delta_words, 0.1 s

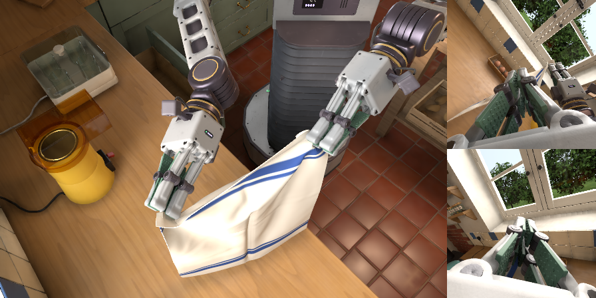R -118 488 209, -31 7 -95, -74 61 29, 2. L 135 486 312, -64 34 -69, -51 -86 5, 2. Camera 907, -5 85 52, 100 6 0

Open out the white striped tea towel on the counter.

R right 6 up 16 near 18 tipnear 3 cw 2 close 2 L right 7 up 17 near 14 ccw 2 tipleft 2 open 3
